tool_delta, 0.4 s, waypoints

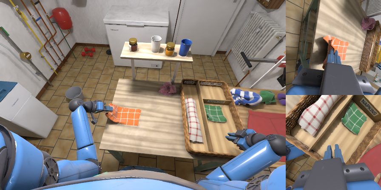R 475 683 210, -11 91 41, 72 -21 66, 12. L -217 727 407, 57 75 32, 81 -58 -8, 2. Base. Head 6 54. Camera 817, 0 81 58, 100 0 0

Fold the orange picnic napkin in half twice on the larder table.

R500500500 L497529507525500510501 B500500500
